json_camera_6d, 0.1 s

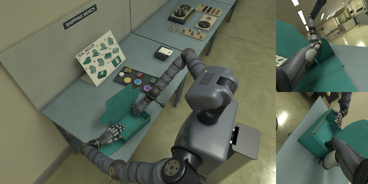R 13 144 1337, -19 39 90, -71 58 -40, 16, tips 14 33 121, 21 64 122, 4 64 122, -13 70 122, -28 72 109. L -139 318 1225, 54 27 80, -58 81 12, 30, tips 56 -104 74, 27 -144 97, 4 -153 102, -18 -145 98, -40 -122 86. Base. Camera 1152, -1 -63 -77
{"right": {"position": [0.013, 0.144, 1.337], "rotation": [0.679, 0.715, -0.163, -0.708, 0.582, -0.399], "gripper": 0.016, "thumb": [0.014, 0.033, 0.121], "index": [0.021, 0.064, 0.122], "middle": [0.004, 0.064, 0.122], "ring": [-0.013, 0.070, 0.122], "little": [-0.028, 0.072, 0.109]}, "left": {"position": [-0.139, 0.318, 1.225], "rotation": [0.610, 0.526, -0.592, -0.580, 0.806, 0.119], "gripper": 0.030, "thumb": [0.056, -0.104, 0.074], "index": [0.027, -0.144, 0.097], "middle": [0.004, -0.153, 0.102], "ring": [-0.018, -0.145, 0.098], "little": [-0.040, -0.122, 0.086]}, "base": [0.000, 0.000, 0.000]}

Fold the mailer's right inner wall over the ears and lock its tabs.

{"right": {"position": [0.009, 0.147, 1.345], "rotation": [0.674, 0.723, -0.152, -0.706, 0.569, -0.421], "gripper": 0.000, "thumb": [0.019, 0.063, 0.108], "index": [0.021, 0.050, 0.119], "middle": [0.004, 0.059, 0.122], "ring": [-0.013, 0.065, 0.122], "little": [-0.028, 0.067, 0.109]}, "left": {"position": [-0.137, 0.329, 1.233], "rotation": [0.608, 0.498, -0.618, -0.575, 0.813, 0.090], "gripper": 0.033, "thumb": [0.059, -0.101, 0.077], "index": [0.026, -0.143, 0.097], "middle": [0.004, -0.153, 0.102], "ring": [-0.018, -0.144, 0.097], "little": [-0.039, -0.116, 0.092]}, "base": [0.000, 0.000, 0.000]}
